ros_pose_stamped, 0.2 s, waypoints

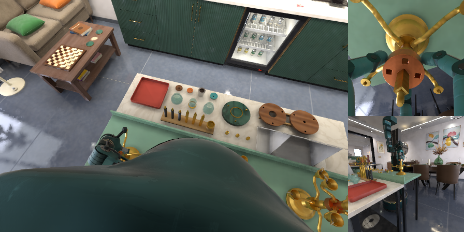R 197 342 963, 5 3 -100, -80 -60 -5, 58, tips 0 -39 152, 30 17 152, -33 19 152. Base. Camera 91 18 1719, 44 13 -89, 28 -96 0
pose: {position: {x: 0.1972, y: 0.3423, z: 0.9628}, orientation: {x: -0.895, y: 0.444, z: -0.016, w: 0.022}}
gripper: {position: 0.0582}
thumb: {thumb_x: 0.0000, thumb_y: -0.0394, thumb_z: 0.1524}
index: {index_x: 0.0297, index_y: 0.0172, index_z: 0.1523}
middle: {middle_x: -0.0333, middle_y: 0.0192, middle_z: 0.1518}
base: {forward: 0.0000, left: 0.0000, turn_left: 0.000}

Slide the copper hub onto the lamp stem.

pose: {position: {x: 0.1975, y: 0.3422, z: 0.9627}, orientation: {x: -0.895, y: 0.444, z: -0.016, w: 0.022}}
gripper: {position: 0.0720}
thumb: {thumb_x: 0.0000, thumb_y: -0.0474, thumb_z: 0.1524}
index: {index_x: 0.0397, index_y: 0.0232, index_z: 0.1523}
middle: {middle_x: -0.0403, middle_y: 0.0232, middle_z: 0.1518}
